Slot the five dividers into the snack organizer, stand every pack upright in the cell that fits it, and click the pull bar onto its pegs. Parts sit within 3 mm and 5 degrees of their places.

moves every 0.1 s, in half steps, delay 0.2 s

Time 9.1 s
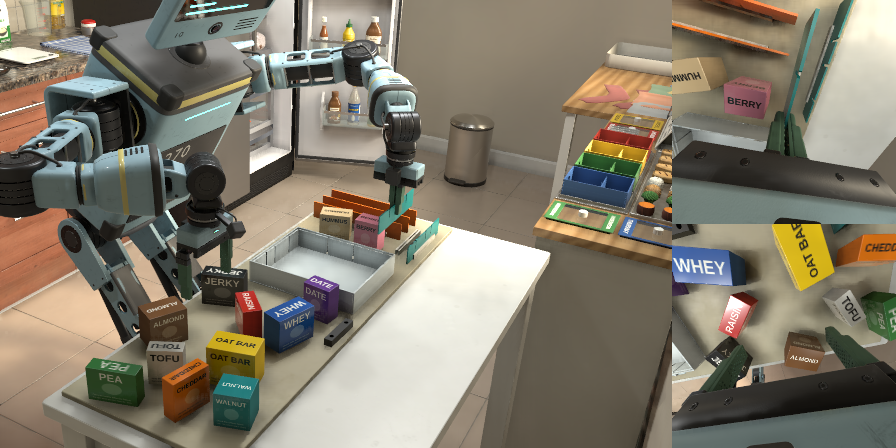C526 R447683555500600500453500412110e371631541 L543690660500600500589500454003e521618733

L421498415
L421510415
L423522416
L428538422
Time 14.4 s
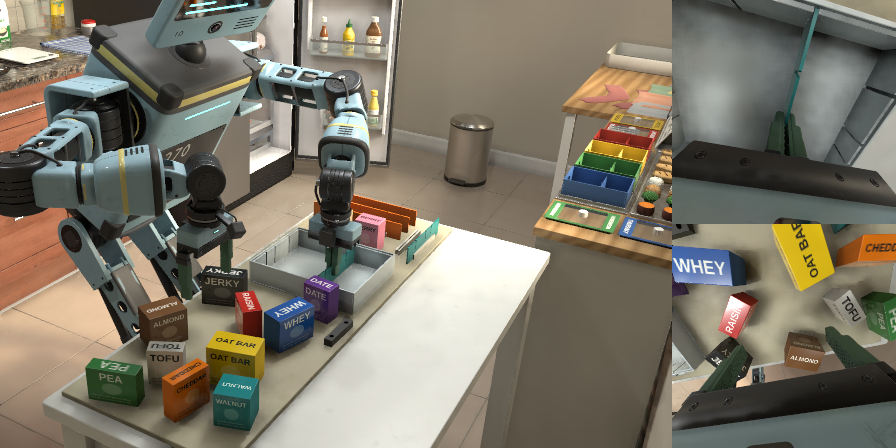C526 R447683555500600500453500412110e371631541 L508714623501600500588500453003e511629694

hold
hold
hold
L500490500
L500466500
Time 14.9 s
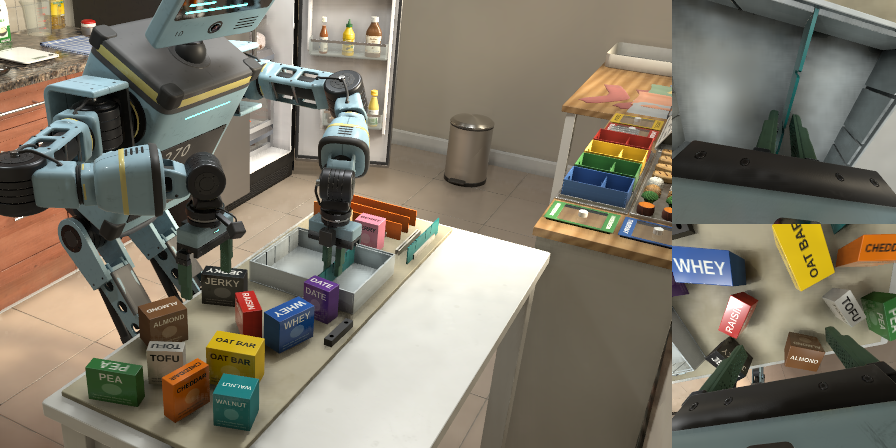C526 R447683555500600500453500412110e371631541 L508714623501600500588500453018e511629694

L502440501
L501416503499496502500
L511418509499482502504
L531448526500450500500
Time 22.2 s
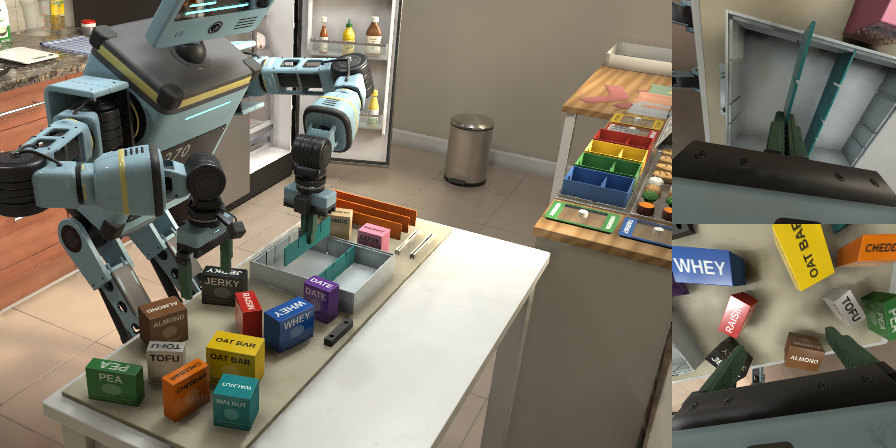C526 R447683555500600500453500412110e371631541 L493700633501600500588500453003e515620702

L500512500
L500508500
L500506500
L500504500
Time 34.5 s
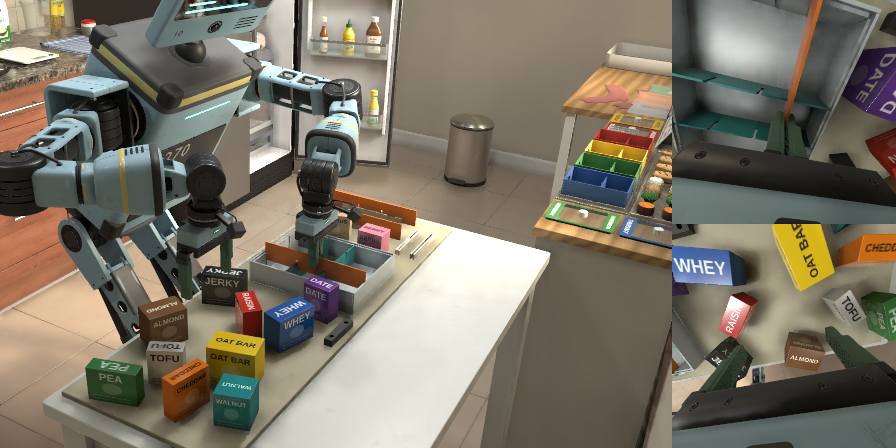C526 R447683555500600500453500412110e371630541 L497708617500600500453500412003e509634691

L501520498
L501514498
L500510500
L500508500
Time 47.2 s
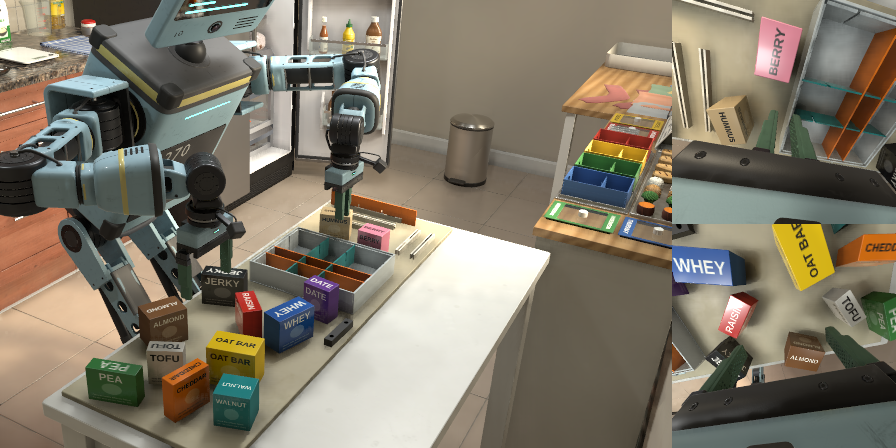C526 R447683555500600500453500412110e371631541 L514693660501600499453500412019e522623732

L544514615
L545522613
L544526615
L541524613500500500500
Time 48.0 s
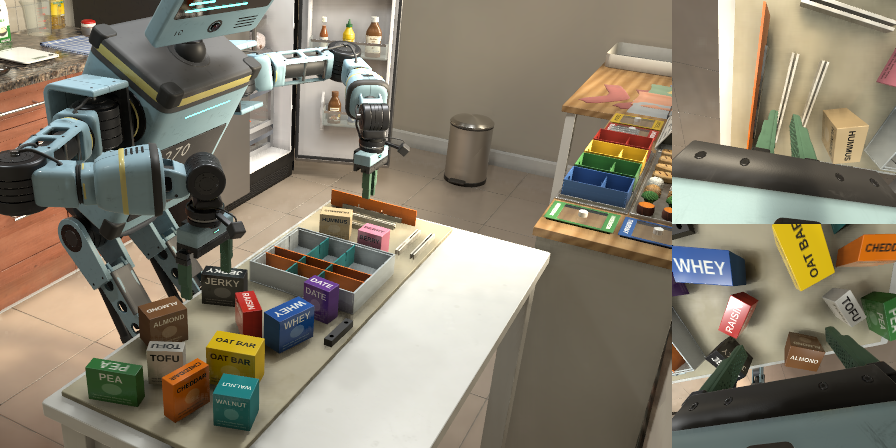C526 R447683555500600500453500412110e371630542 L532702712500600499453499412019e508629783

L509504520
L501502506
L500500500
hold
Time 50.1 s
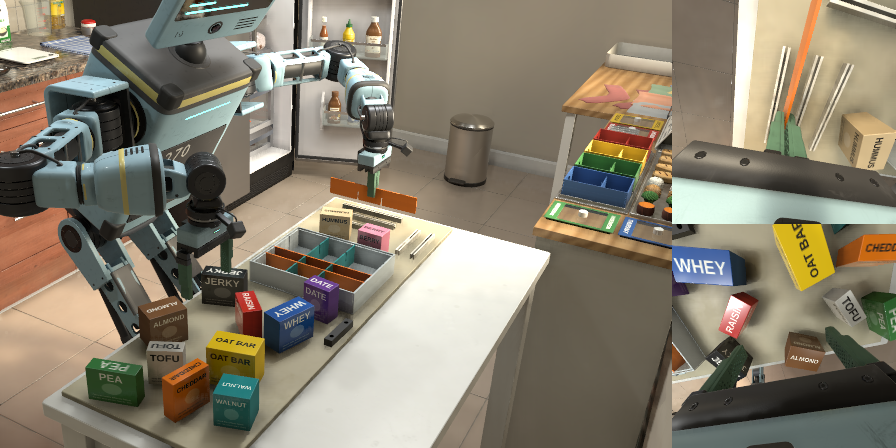C526 R447683555500600500453500412110e371631541 L532699711500600500453500412003e508628782

L467446406
L466462396
L464482392e534476401
L463496390
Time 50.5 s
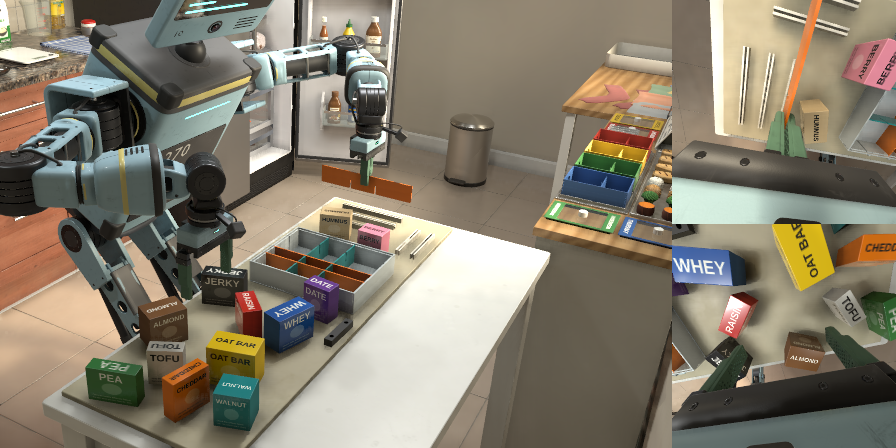C526 R447683555500600500453500412110e371630541 L525686690500600500453500412003e516621766

L461502388
L463510390
L463520390
L464534395e501510390
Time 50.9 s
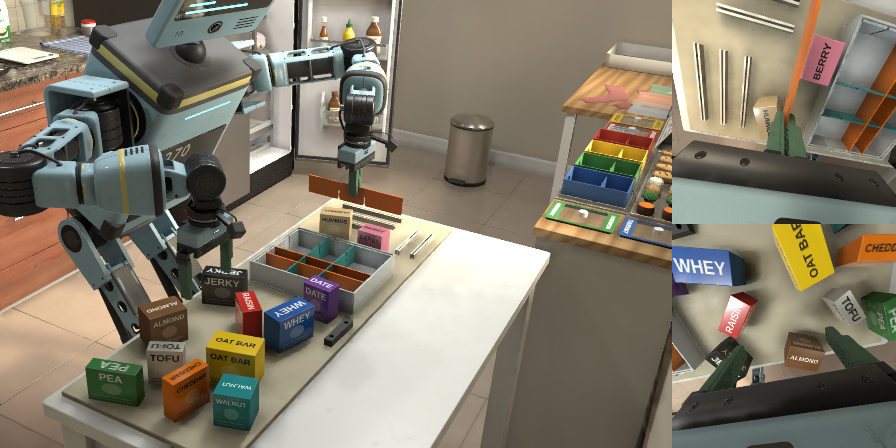C526 R447683555500600500453500412110e371631541 L518686666500600500453500412003e521619742

L467548402
L472550416
L478542437
L488526462
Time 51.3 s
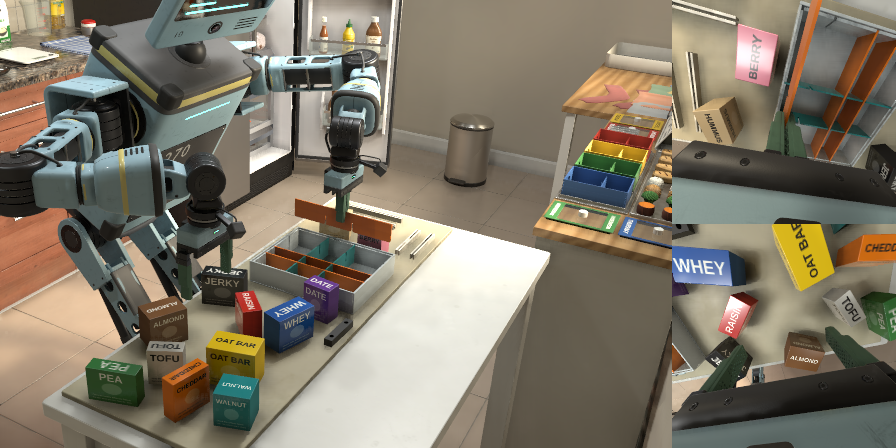C526 R447683554500600500453500412110e371631541 L510696645500600500453500412003e520624719

L494512482
hold
hold
L500502500
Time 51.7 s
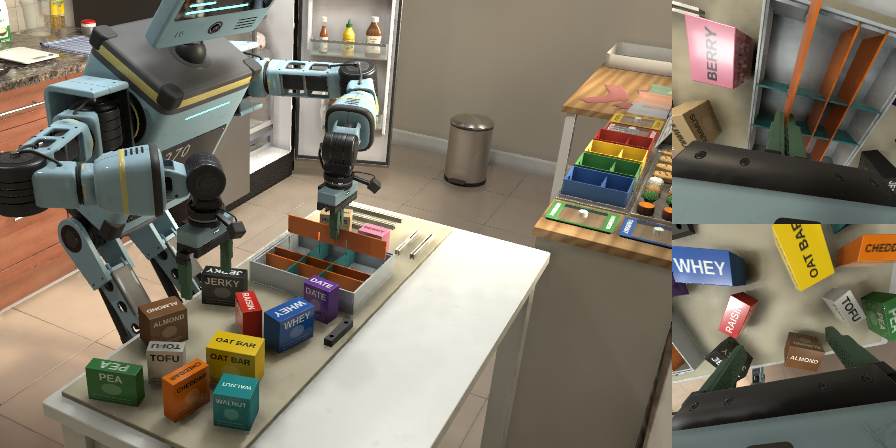C526 R447683555500600500453500412110e371631541 L509699640500600500453500412003e519626714

L500504500
L500510500
L500512500
L500510500
L500506500
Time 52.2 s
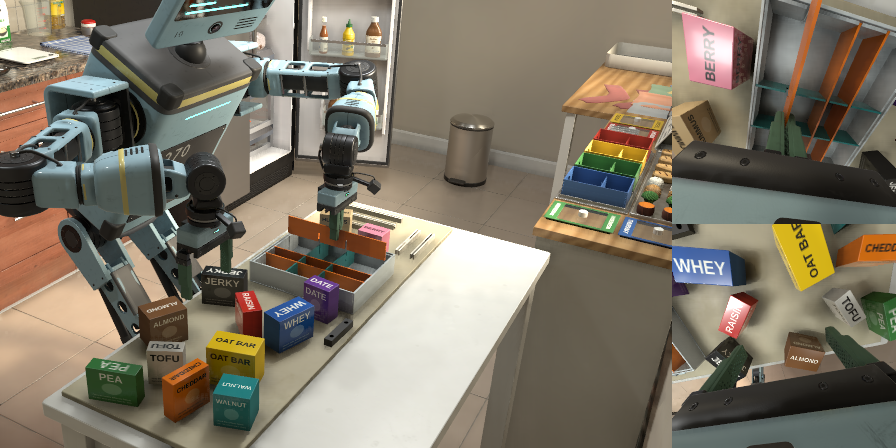C526 R447683555500600500453500412110e371631541 L509700640500600500453500412003e519627714

L500506500
L500506500
hold
L502500501
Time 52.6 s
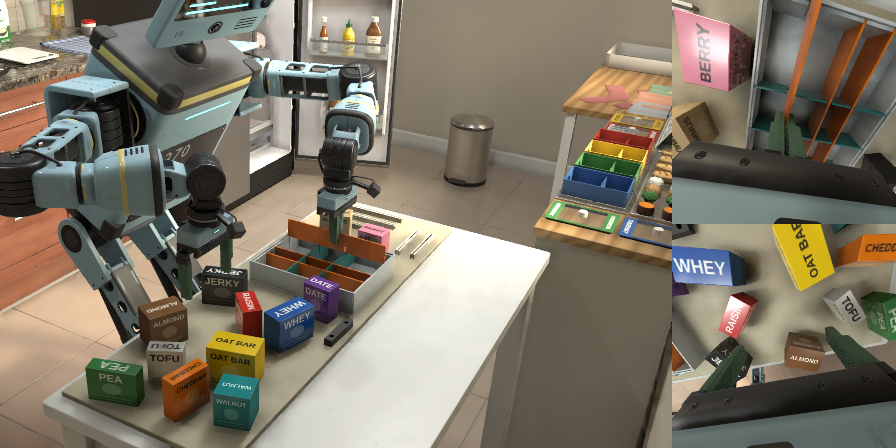C526 R447683555500600500453500412110e371631541 L509702640500600500453500412003e519628714

L502500504
hold
L501502503
hold
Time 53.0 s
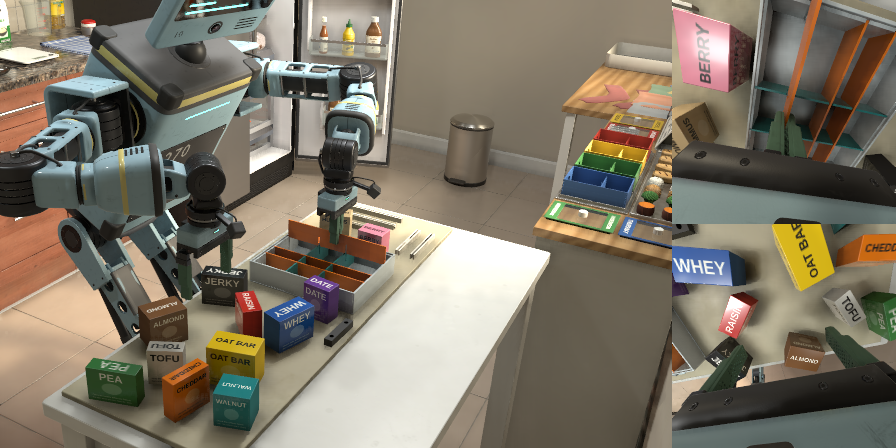C526 R447683555500600500453500412110e371631541 L509702640500600500453500412003e519628714

L500502500
hold
L498504499
L500506500
L500506500
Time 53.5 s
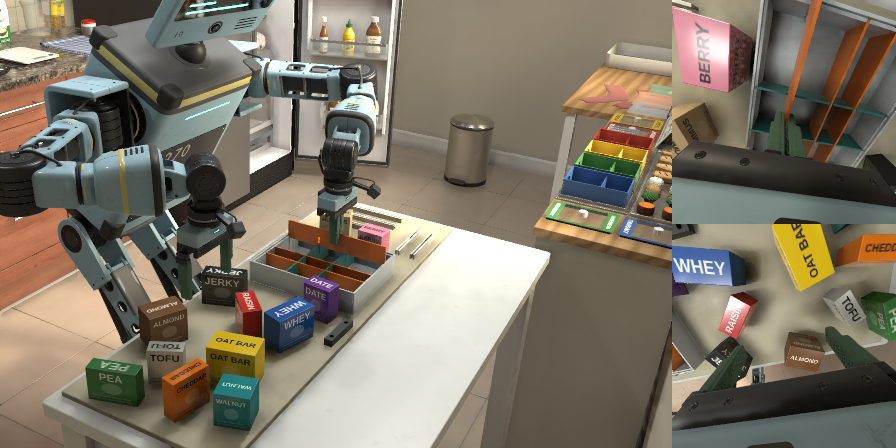C526 R447683555500600500453500412110e371631541 L509703640500600500453500412003e519628714

hold
hold
hold
L500508500
L500518500
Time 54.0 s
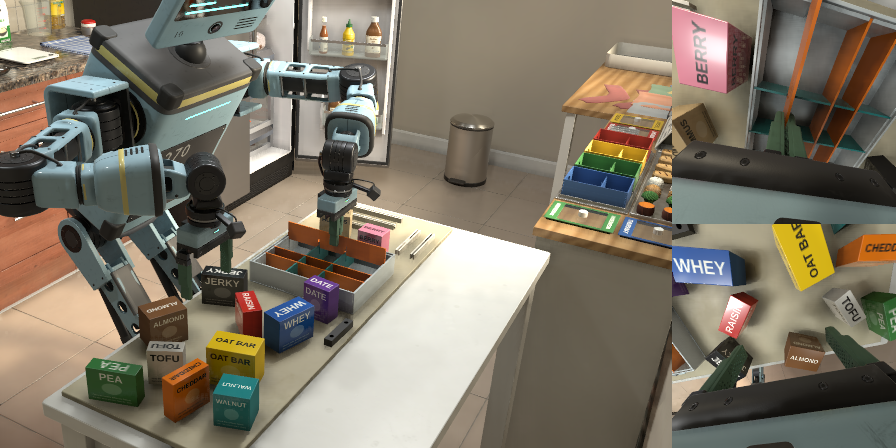C526 R447683555500600500453500412110e371631541 L509704640500600500453500412003e519629714

L500524500
L500524500
L500526500
L500526500
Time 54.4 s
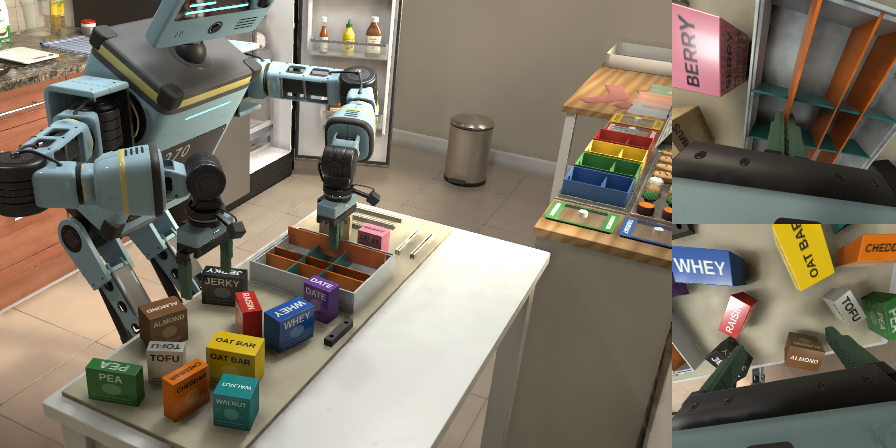C526 R447683555500600500453500412110e371631541 L509708640500600500453500412003e519631713

L500520500
L501514498
L500510500
L500508500
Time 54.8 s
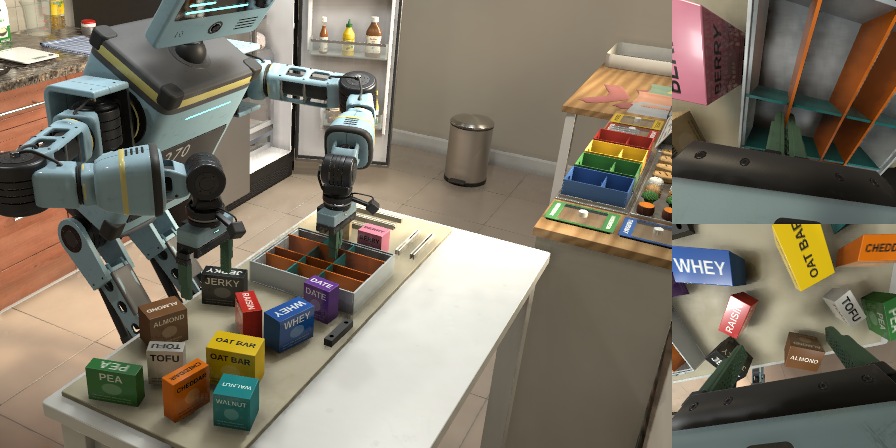C526 R447683555500600500453500412110e371631541 L509713640500600500453500412003e519634712

hold
hold
L500500500
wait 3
L500500500500500500516
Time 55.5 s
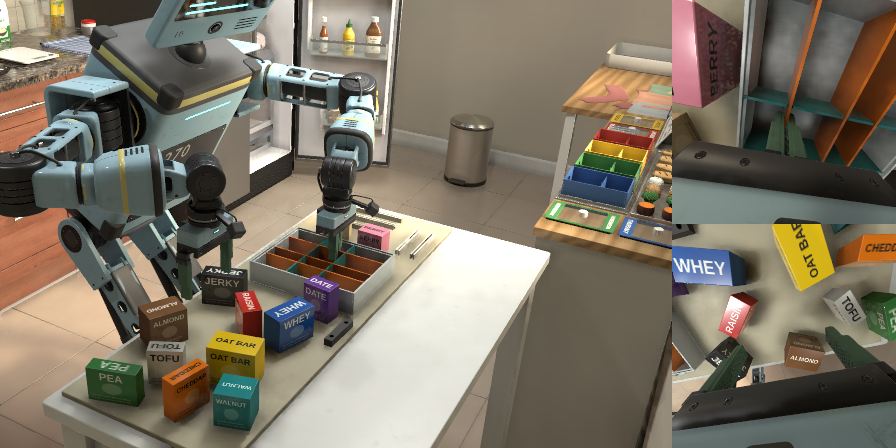C526 R447683555500600500453500412110e371631541 L509714640500600500453500412003e519634712

hold
hold
hold
L500492500
L500470500
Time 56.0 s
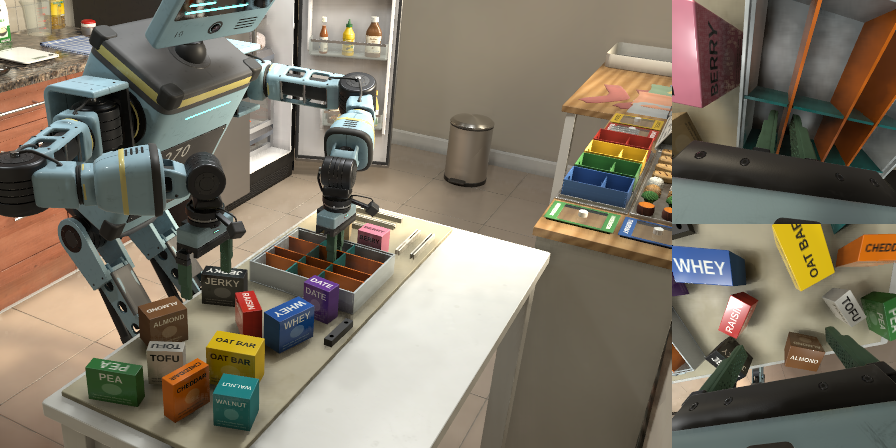C526 R447683555500600500453500412110e371631541 L509714640500600500453500412019e519634712

L502446501
L503426502
L515426510500500500540
L547446527500500500540
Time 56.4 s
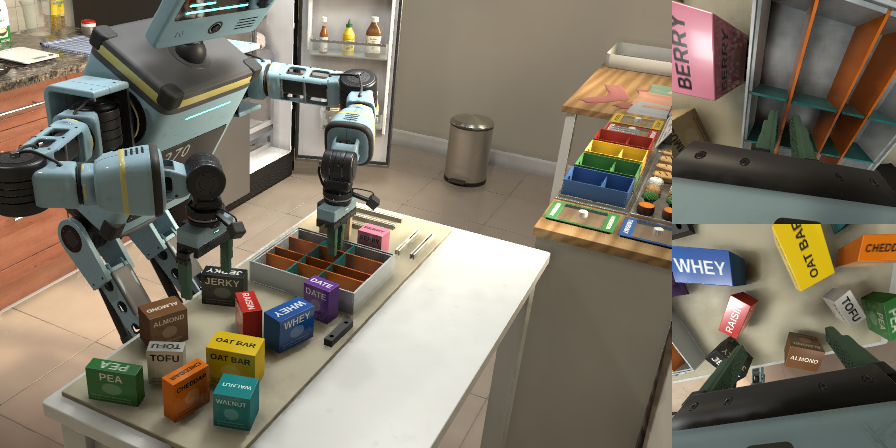C526 R447683555500600500453500412110e371631541 L509707640500600500453500412019e519631713

L574472544502500501538
L586490551
L582496546e506498546
L562498536e504498535
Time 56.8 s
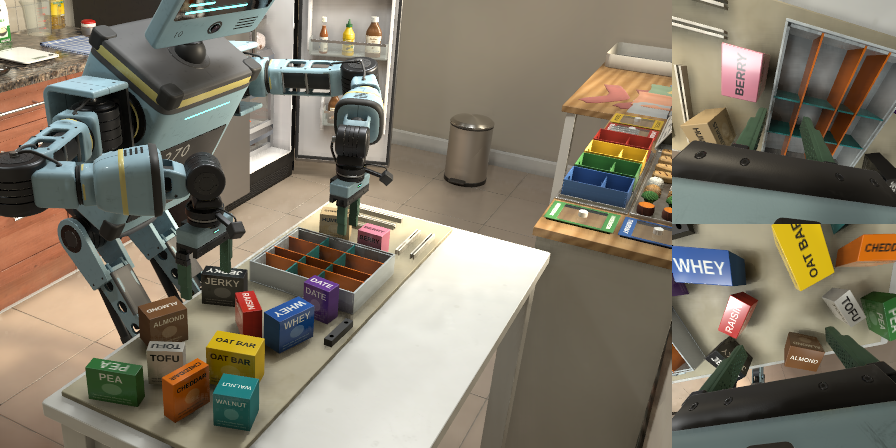C526 R447683555500600500453500412110e371631541 L518696645500600500453500412055e521626721

L540498523e501496524
L519500512
hold
hold
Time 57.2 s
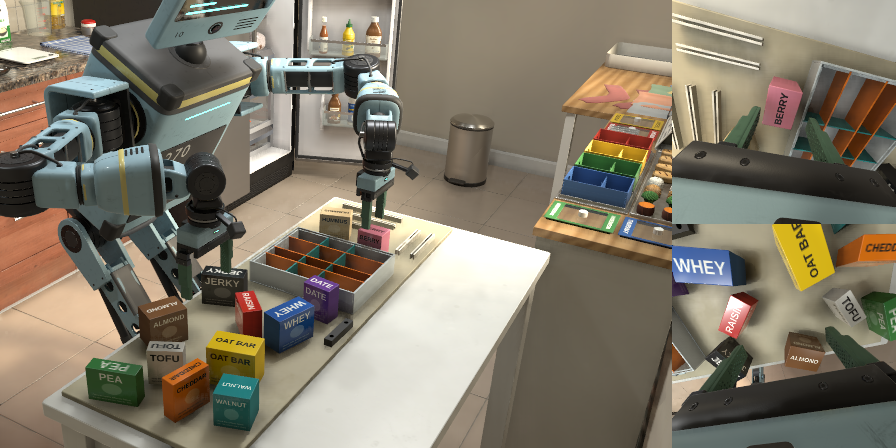C526 R447683555500600500453500412110e371631541 L532695654500600500453500412064e522625729

hold
L500514500
L500530500
L500536500500502500500
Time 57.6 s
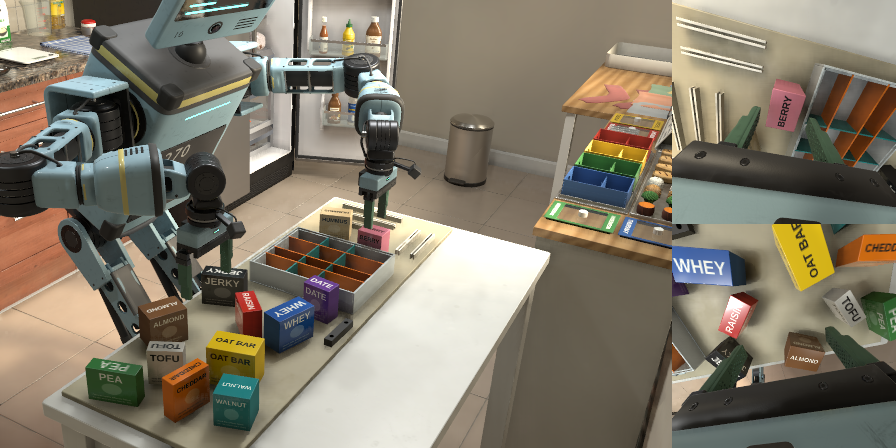C526 R447683555500600500453500412110e371631541 L532696654500600500453500412064e522626729

L501532498
L501524498
L498516499498500499472
L499508502
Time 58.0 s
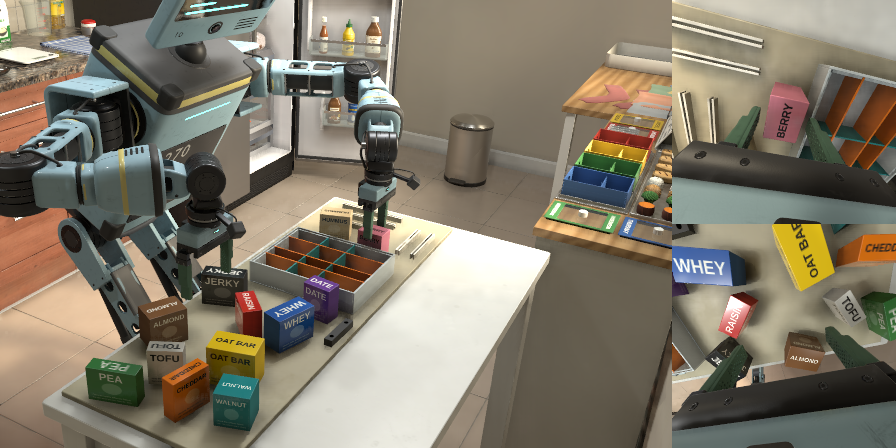C526 R447683555500600500453500412110e371631541 L532702654500600501452501412064e522629728

hold
hold
L500496500
L500472500
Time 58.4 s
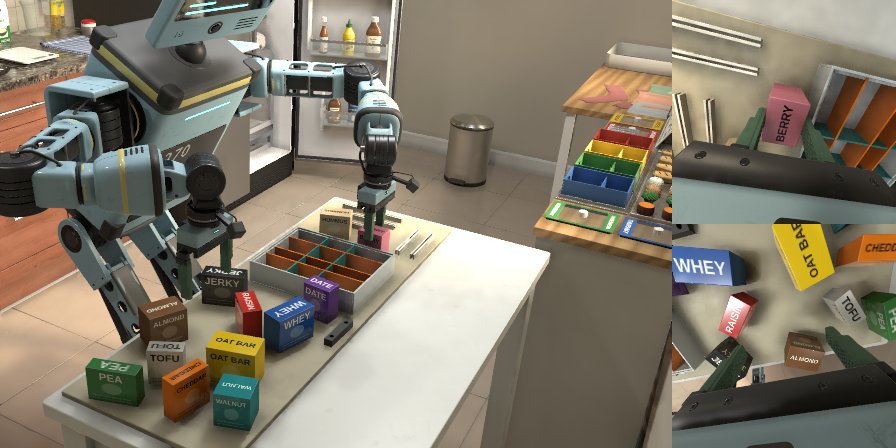C526 R447683555500600500453500412110e371631541 L532704654500600500452500412048e522630728

L501444498
L496420495
L486412489502500501500
L464428463e492458464
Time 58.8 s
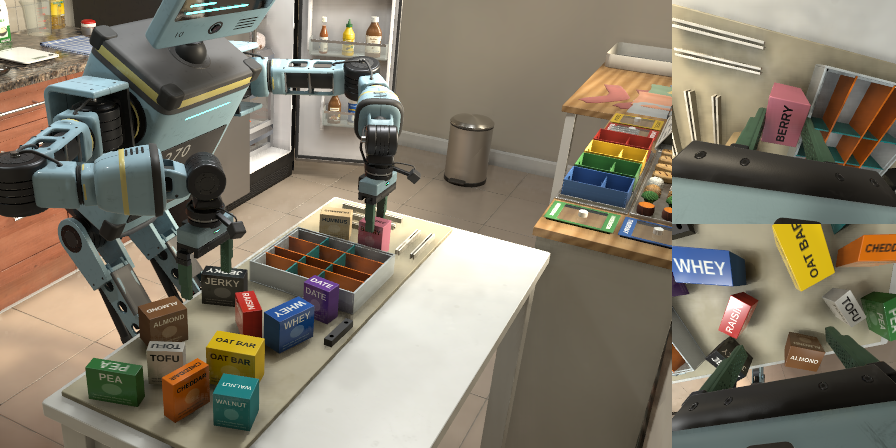C526 R447683555500600500453500412110e371631541 L532693654501600500452500412048e522625729

L439456436
L423486419
L418506416
L416514415
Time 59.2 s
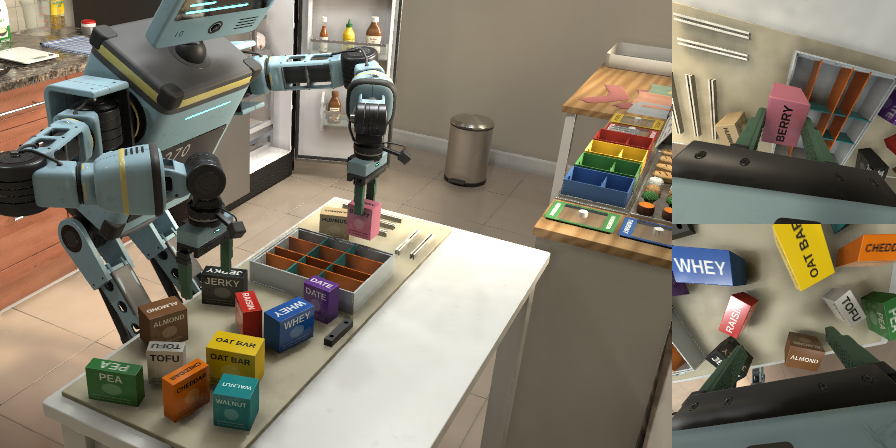C526 R447683555500600500453500412110e371631541 L520683641500600501452501412048e519619718

L415516414497498501500
L415516414e462506410
L422514418e457506414
L439510436500500500500e461506431
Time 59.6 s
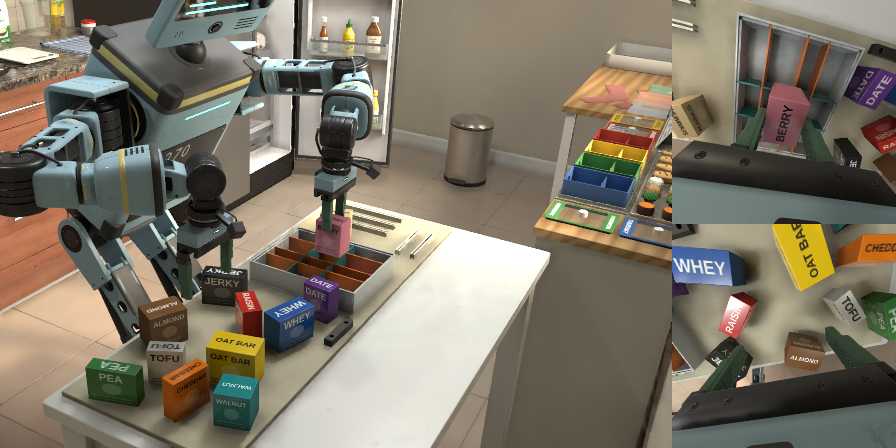C526 R447683555500600500453500412110e371631541 L502687623500600500453500412048e513621698

L455508458
L478504479
hold
hold
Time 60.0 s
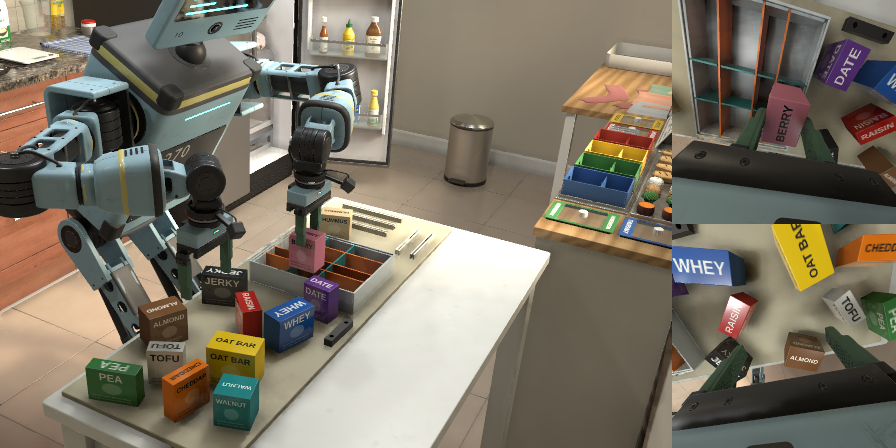C526 R447683554500600500453500412110e371631541 L492688612500600500453500412048e506622687

hold
L500510500
L500520500499500497500
L500528500
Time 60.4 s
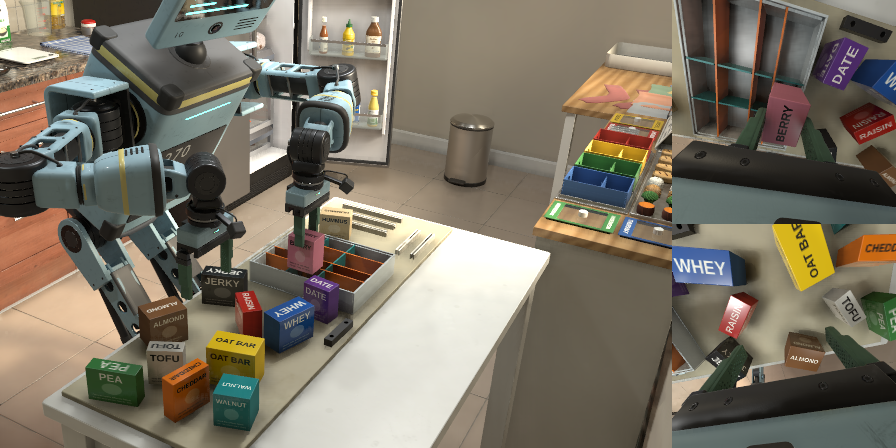C526 R447683555500600500453500412110e371631541 L492689612500600500453500412048e506623687

L500532500
L500538500
L500542500
L500538500
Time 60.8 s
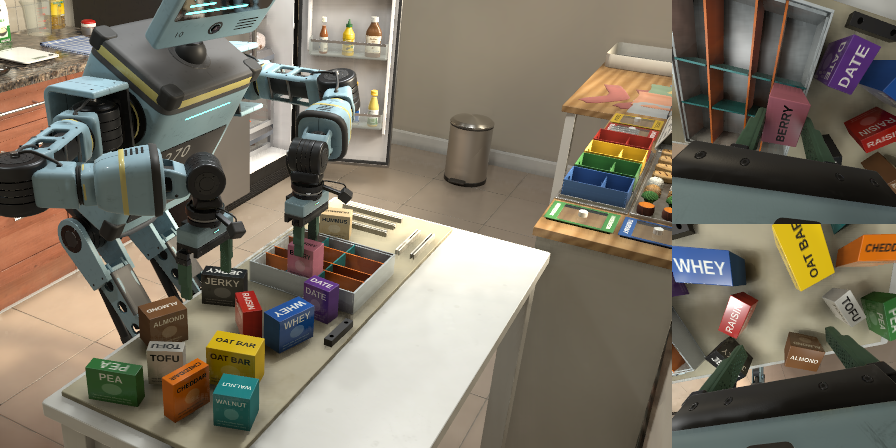C526 R447683555500600500453500412110e371631541 L492696612501600500453500412048e506627687

L500526500
L500512500
L500504500
hold
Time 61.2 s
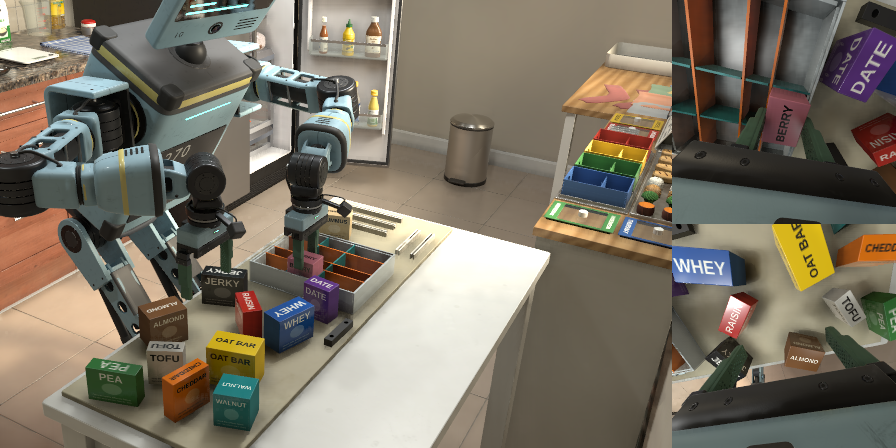C526 R447683555500600500453500412110e371631541 L492703612501600500453500412048e506630686

hold
L500500500500500500514
L500500500500500500508
hold
hold
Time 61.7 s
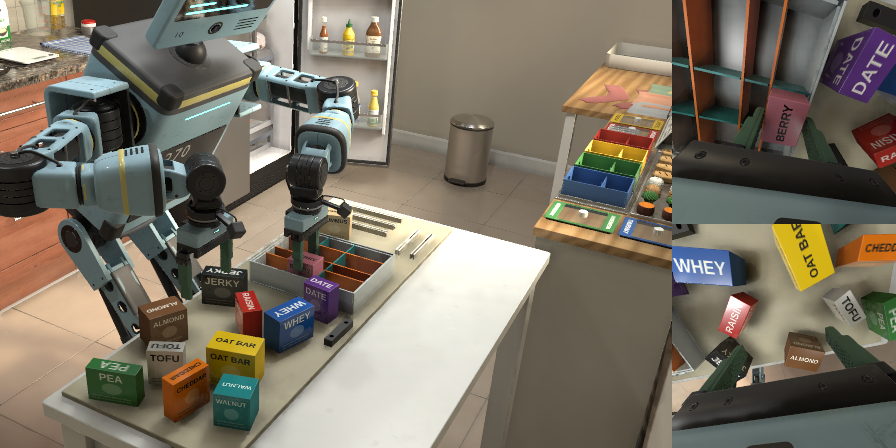C526 R447683555500600500453500412110e371631541 L492703612501600500453500412061e506630686

L500496500
L500474500
L501452506500500500508
L506442525500496500500
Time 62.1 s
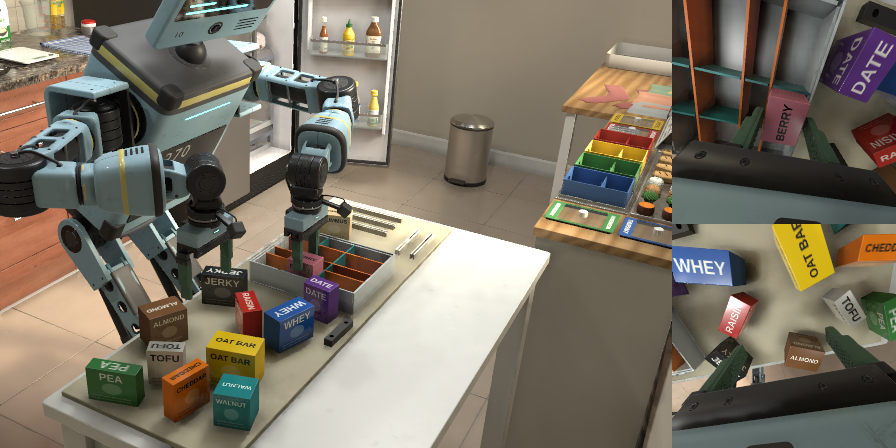C526 R447683555500600500453500412110e371631541 L492702612501600500453500412056e506630686

L511450550500494500500
L518474580500490500500
L525500603502486501500e544480591
L530514611502484501500
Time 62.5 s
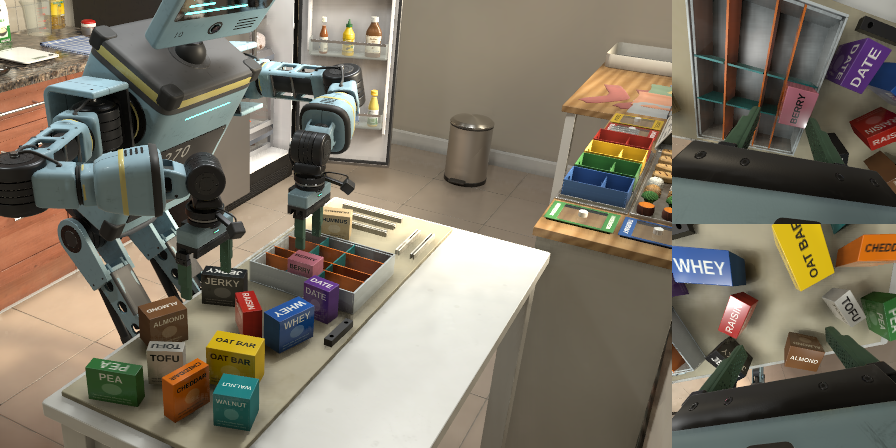C526 R447683554500600500453500412110e371631541 L494691620502600499456500410064e510624692

L530514611500486500500
L529514612500486500500
L527512611502484501500
L527514611502484501500e512496609
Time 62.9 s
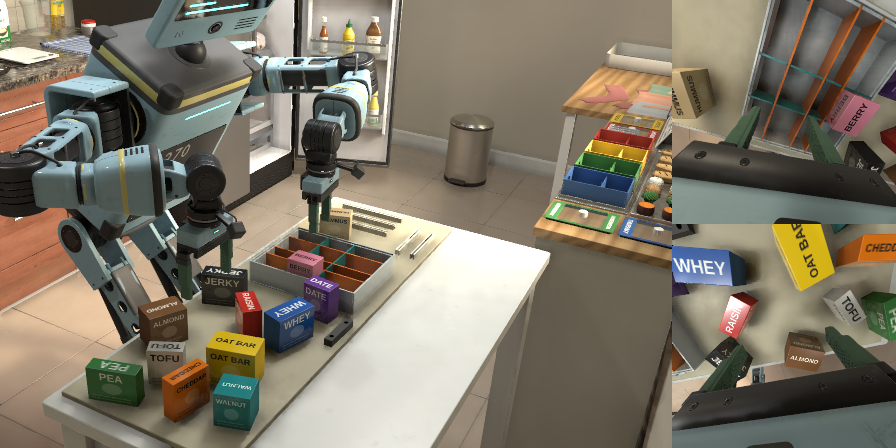C526 R447683554500600500453500412110e371631541 L501693647502600499468500405064e520621720

L527514611502486501500
L527514609502486501500
L525514603502484501500
L520508581502488501500
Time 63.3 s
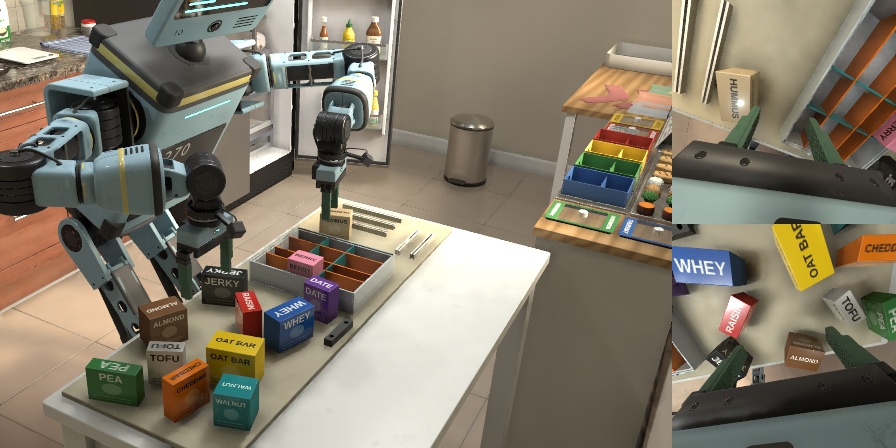C526 R447683555500600500453500412110e371630542 L506696671501600500479500402064e521622744

L513506555502494501500
L506504528
hold
hold
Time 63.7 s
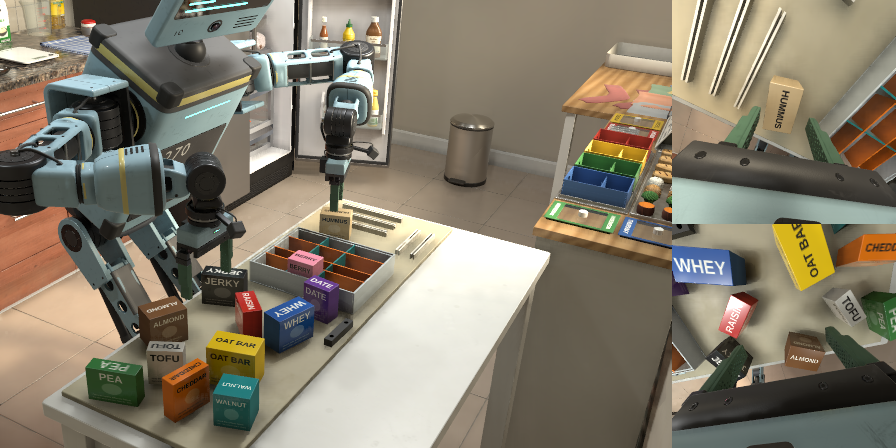C526 R447683555500600500453500412110e371630542 L509698684500600500484500401064e519623758

hold
L501514498
L501530498e503508495
L501536498e504512490
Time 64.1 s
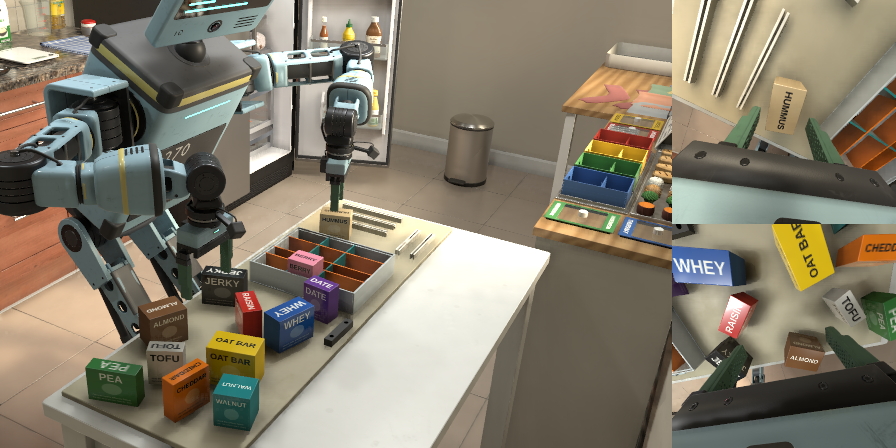C526 R447683555500600500453500412110e371630542 L509699684500600500484500401064e519624757

L501532498e503512495
L498524499
L497516501
hold
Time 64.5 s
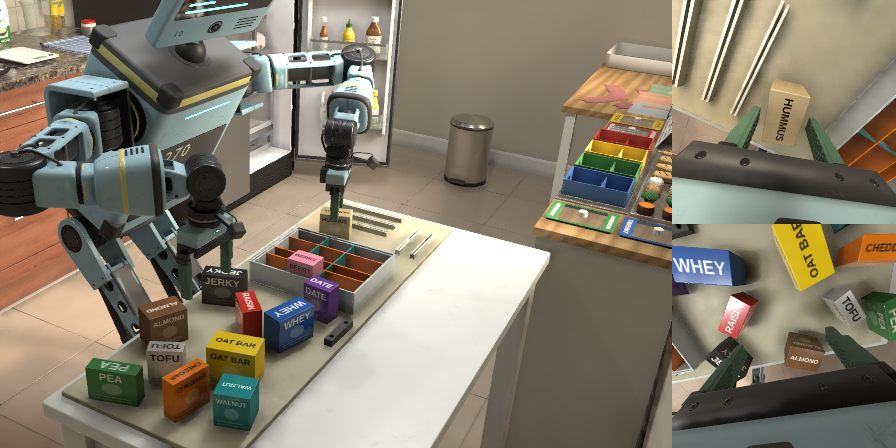C526 R447683555500600500453500412110e371630541 L510706683500600500484500401064e520626756

hold
hold
L500500500500500500472
hold
hold
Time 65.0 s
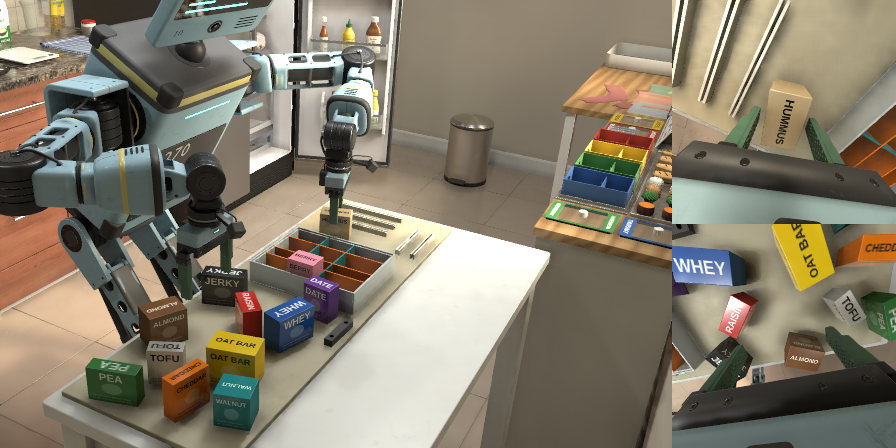C526 R447683555500600500453500412110e371630541 L509707684500600500484500401064e520627756

hold
hold
hold
L499488497
L499466494
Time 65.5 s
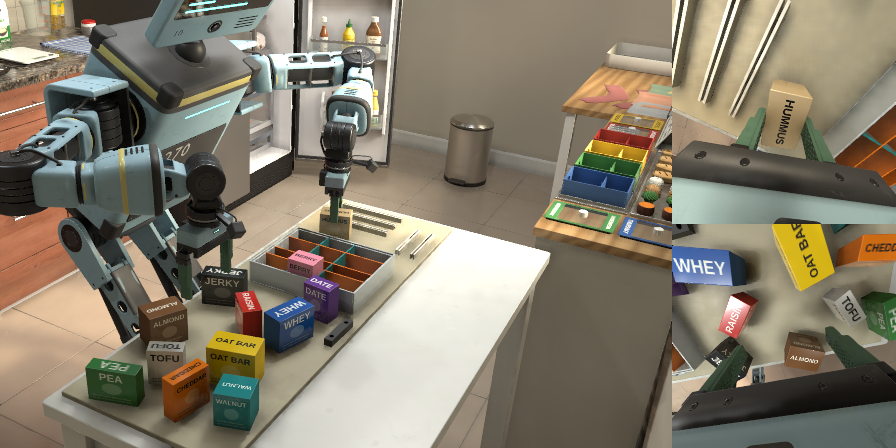C526 R447683555500600500453500412110e371630541 L509707684500600500484500401048e520627756

L489442479500502500500
L477424457500504500500
Re500502500 L465420438500510500500e505454439
L460428428500512500500e503452424
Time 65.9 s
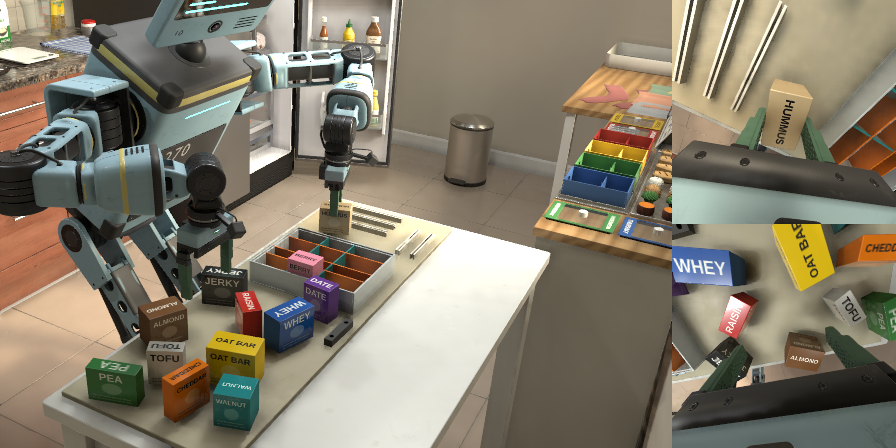C526 R447683555500600500453500412110e371630541 L508698681500600500483500401048e520622752

L455444420500514500500
L449462412500514500500
L446478405500514500500
L447496403500516500500e486494390
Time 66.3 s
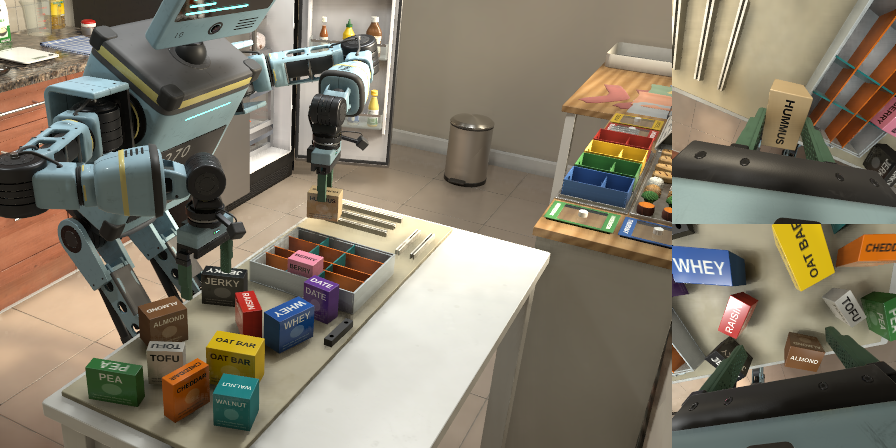C526 R447683555500600500453500412110e371631541 L499684664500600500474501403048e520614733

L445502402499516502500e477496389
L445504402497514501500
L445504402498514499500
L448504406500514500500
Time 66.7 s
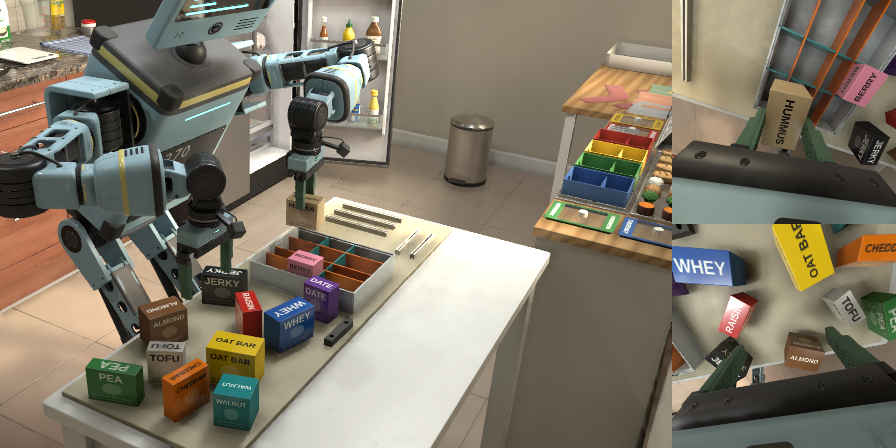C526 R447683555500600500453500412110e371631541 L487683643500600501464501407048e516614709

L457502421500512500500
L468500442497510501500
L482500465497506501500
L492500486
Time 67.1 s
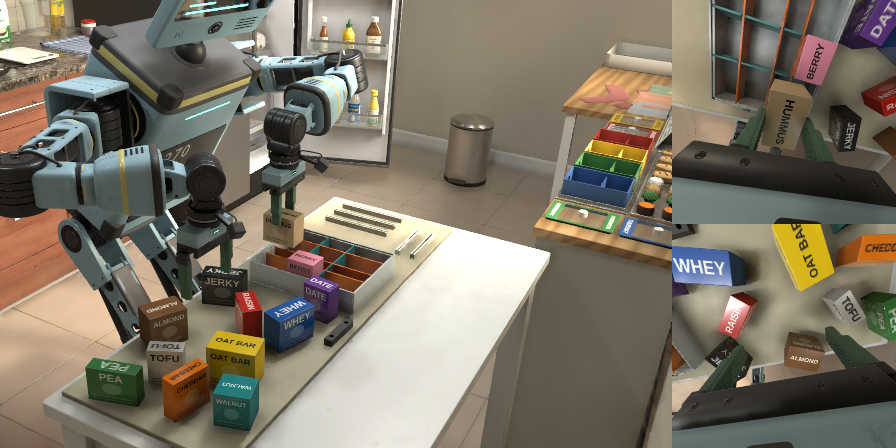C526 R447683554500600500453500412110e371631541 L477684624500600501455501411048e508616692

hold
hold
L500516500
L499536502498502499500
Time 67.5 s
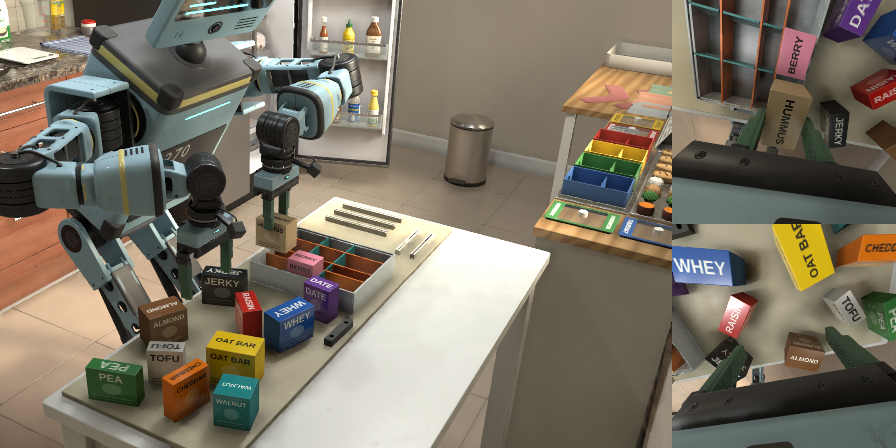C526 R447683555500600500453500412110e371631541 L475684621500600500453500412048e507617690

L499546502
L500542500e500520496
L500538500e501516498
L500534500499500502500e499514494
